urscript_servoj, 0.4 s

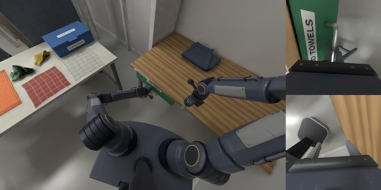R joints 6 26 11 125 -42 39 -1, 362 -195 952, 0 0 -100, 64 -77 0, 80. L joints 54 111 56 88 -158 35 -47, 559 78 689, 61 -35 -71, -62 35 -70, 12. Torso joints 588. Base. Head 15 62. Camera 34 18 1583, 45 12 -88, 26 -97 0
servoj([0.1078, 0.4596, 0.1918, 2.1747, -0.7320, 0.6746, -0.0154]) # right
rq_move(69) # right
servoj([0.9354, 1.9389, 0.9733, 1.5425, -2.7560, 0.6153, -0.8138]) # left
rq_move(228) # left
set_torso([0.588])
set_base([0.000, 0.000, 0.0000])
set_head([0.2619, 1.0823])

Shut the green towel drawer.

servoj([0.1074, 0.4586, 0.1917, 2.1761, -0.7324, 0.6741, -0.0146]) # right
servoj([0.9455, 1.9393, 0.9732, 1.5524, -2.7707, 0.6166, -0.8115]) # left
rq_move(177) # left
set_base([0.000, 0.000, -0.0014])
set_head([0.2596, 1.0807])
